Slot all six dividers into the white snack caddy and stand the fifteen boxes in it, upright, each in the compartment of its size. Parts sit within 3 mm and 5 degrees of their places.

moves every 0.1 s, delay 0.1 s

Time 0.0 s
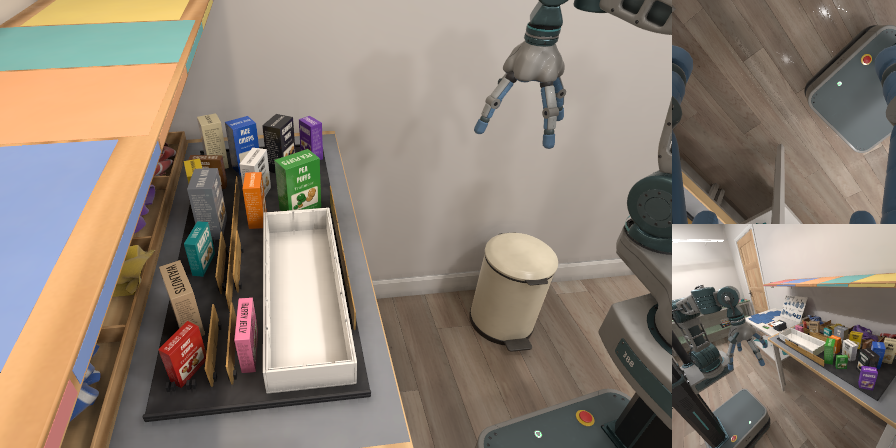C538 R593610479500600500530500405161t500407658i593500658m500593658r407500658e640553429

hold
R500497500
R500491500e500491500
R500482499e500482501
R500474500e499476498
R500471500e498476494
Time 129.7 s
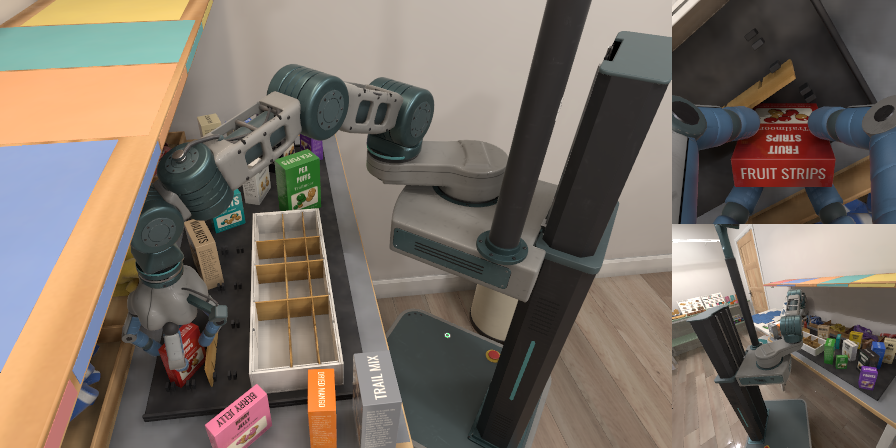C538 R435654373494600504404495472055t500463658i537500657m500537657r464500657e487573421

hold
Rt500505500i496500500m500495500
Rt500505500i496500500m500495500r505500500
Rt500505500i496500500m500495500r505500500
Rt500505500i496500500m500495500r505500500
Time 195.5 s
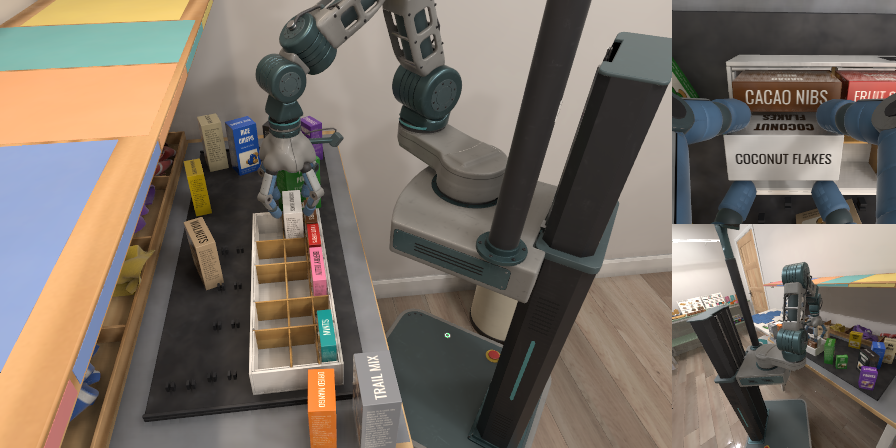C538 R474642454501600500439500421073t500454657i545500657m500545657r454500657e526538487

R500489500i499500500
R500485500
R500487500
R500491500
R500496500
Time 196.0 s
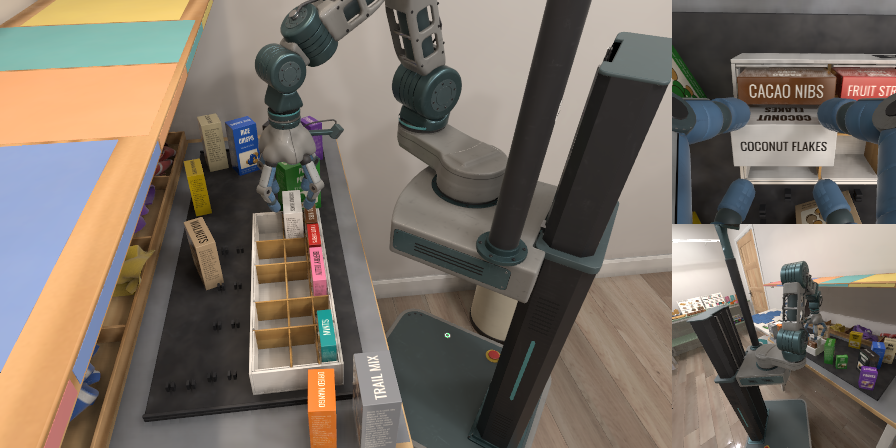C538 R474637454500600500439500421073t500454658i545500657m500546658r454500658e528537488

hold
hold
R498496509500497499500t500505500i495500500m500495500r506500499
R496492521500493498500
R494488534499488497500t500505500m500495500r506500500
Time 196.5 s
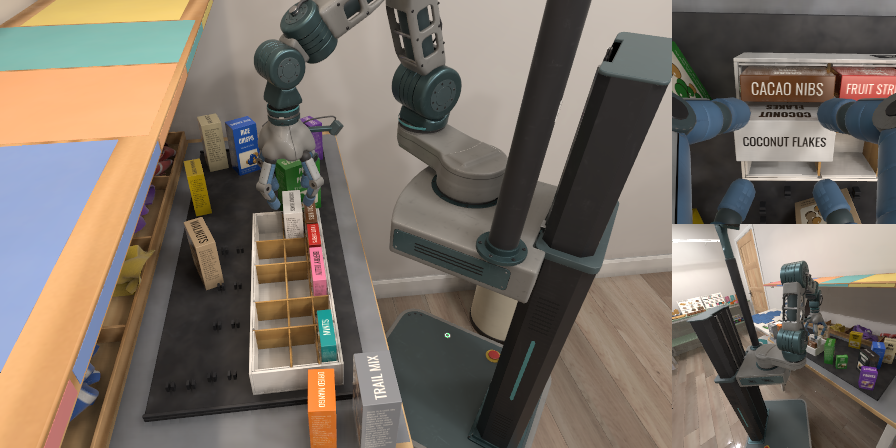C538 R474636455501600500440500420071t500455658i545500657m500545658r455500658e528537489

R493485543498485497500t500505500i496500500m500495500r505500500
R492486549497483497500t500501500i499500500m500498500r501500500
R493490551497483497500t500504499i494500499m500493499r506500499
R493494552497484497500t500502500i497500500m500497500r502500500
R493498552496484498500t500505498i493500498m500493498r508500498
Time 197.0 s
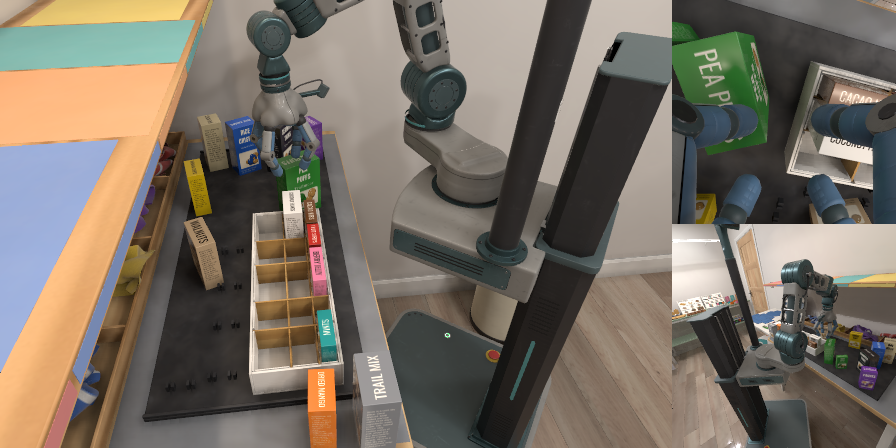C538 R470629480507600496466499406057t500462657i538500657m500538657r462500657e531537499

R495502553495484498500t500499500i501500500m500500501r500500501
R497506552494484497500t500499501i501500501
R500512547494485496500t500498501m500502501r497500501
R503517540493486495500m500501500
R506522529492486494500
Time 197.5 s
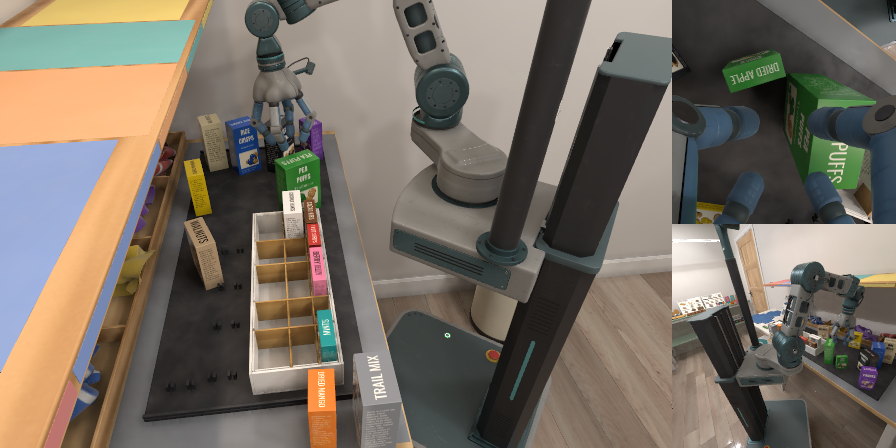C538 R469631504514598489491490401055t500463658i537500657m500536658r464500658e526540507

R509524520492486494500
R510522512493488495500e487515515
R509517507494491496500
R506510503
R502504501499499499500
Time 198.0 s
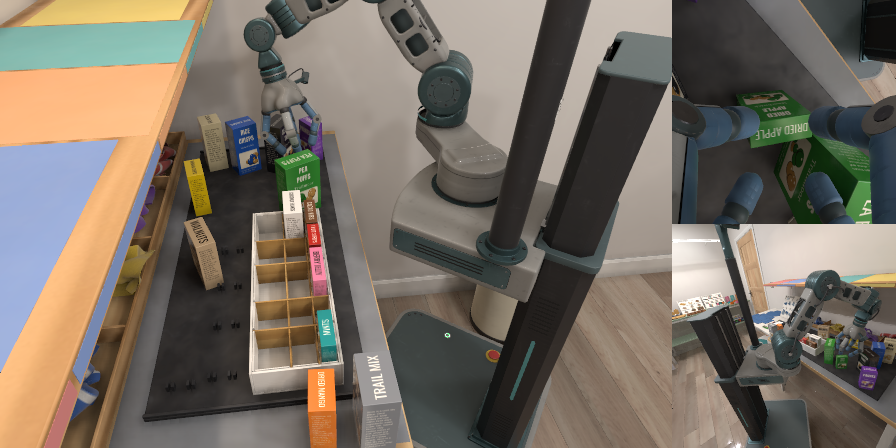C538 R474642514527594480512476404055t500463657i537500658m500536658r463500658e518548516

hold
hold
hold
R500506499
R500513499
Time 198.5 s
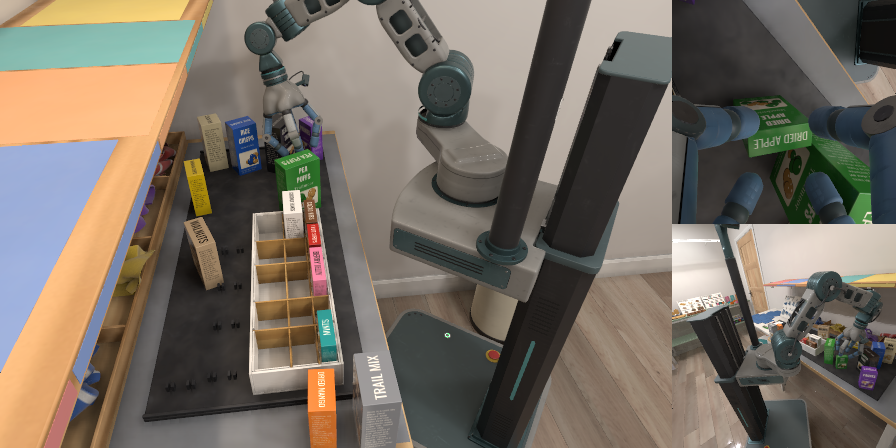C538 R474643514528594480512476404055t500463657i537500658m500537658r463500658e518548516

R500517500
R500518501
R500516500
R500513500
R500507500
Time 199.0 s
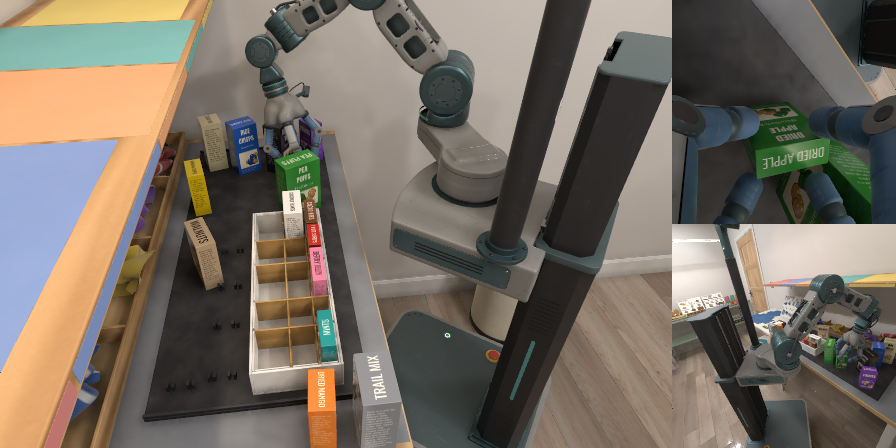C538 R474651514528594480512476404055t500463657i537500658m500537658r463500658e515551517

hold
R500500500
hold
hold
Rt500505500i495500500m500495500r505500500
hold
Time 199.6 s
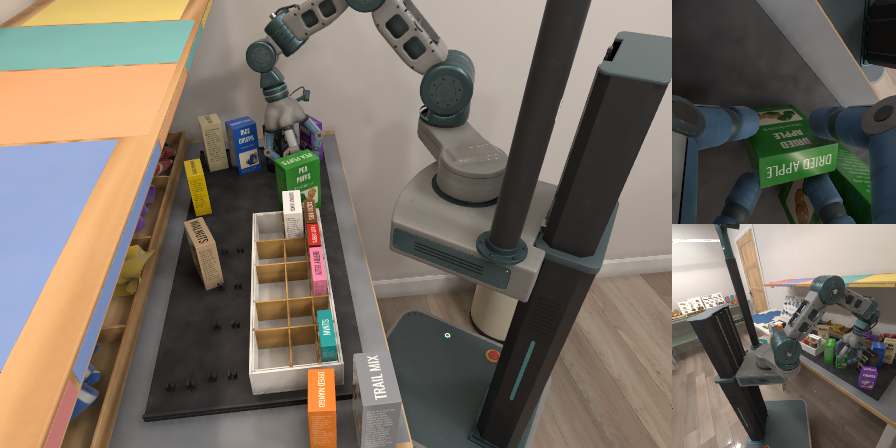C538 R474653514528594480512476404054t500464657i537500658m500536658r464500658e515552517

Ri494500500m500495500r505500500
Rt500505500i494500500m500495500r505500500
Rt500505500i495500500m500495500r505500500
Rt500505500i495500500m500495500r505500500
Rt500505500i494500500m500495500r505500500
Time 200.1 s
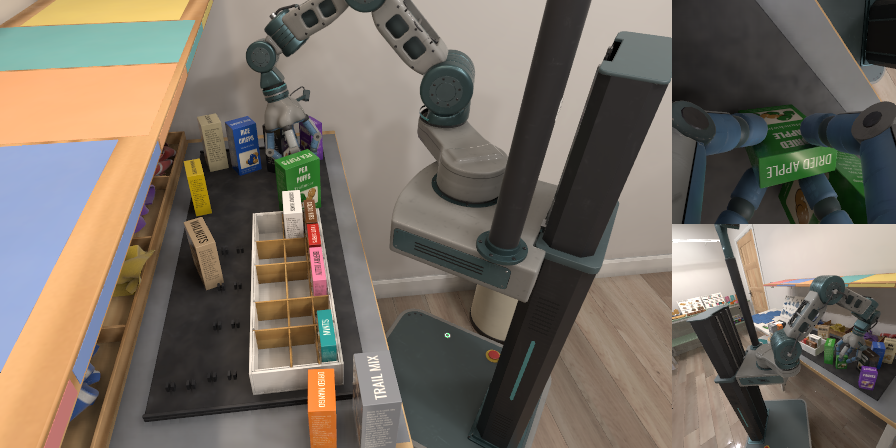C538 R474653514528594480512476404039t500471658i529500658m500529658r471500658e515552517

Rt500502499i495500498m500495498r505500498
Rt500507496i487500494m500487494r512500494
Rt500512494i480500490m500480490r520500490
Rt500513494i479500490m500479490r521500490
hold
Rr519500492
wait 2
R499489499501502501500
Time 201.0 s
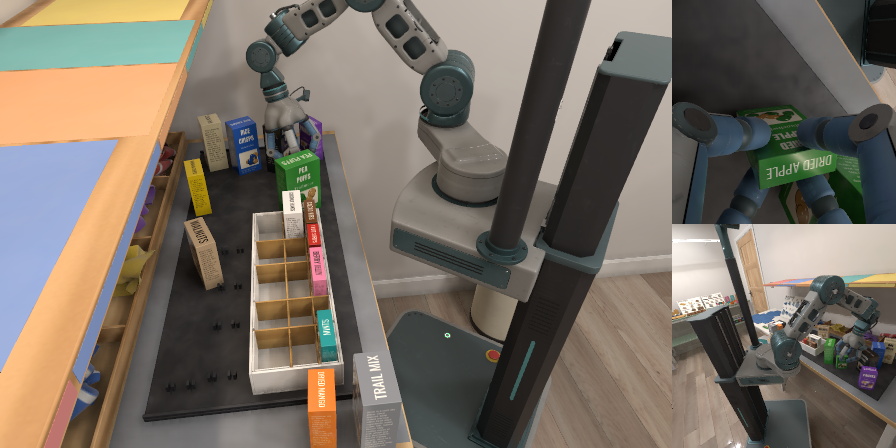C538 R474653514528594480512476404034t500474656i526500657m500526657r474500657e515552517

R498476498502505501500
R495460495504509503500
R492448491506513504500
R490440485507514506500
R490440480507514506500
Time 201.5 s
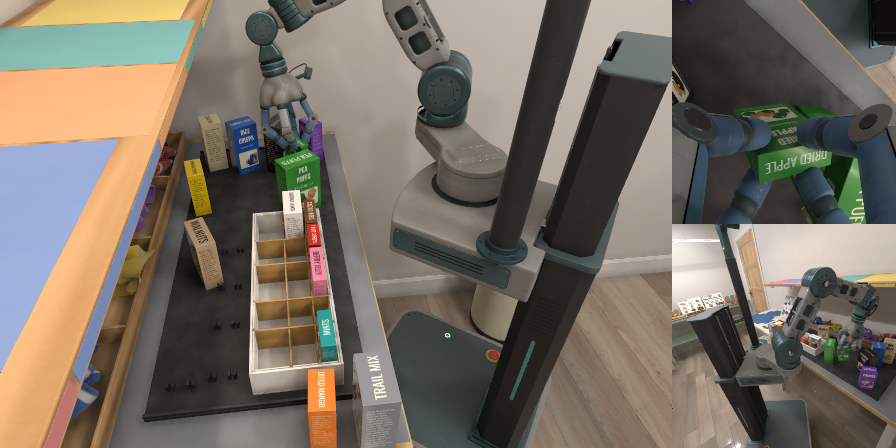C538 R471631510518597484497484401025t500474656i518500654m500518654r474500657e525542512

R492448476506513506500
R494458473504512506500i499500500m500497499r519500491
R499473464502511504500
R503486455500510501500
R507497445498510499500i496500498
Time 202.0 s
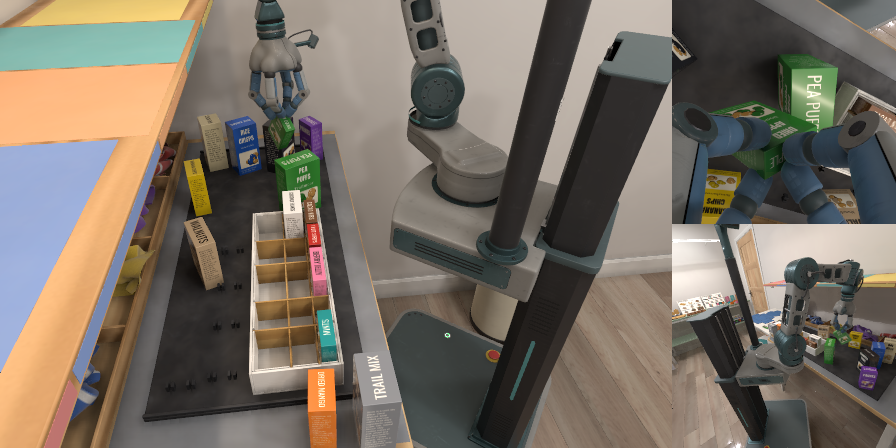C538 R469612494507599489476490403018t500474656i513500651m500511650r474500657e534536504

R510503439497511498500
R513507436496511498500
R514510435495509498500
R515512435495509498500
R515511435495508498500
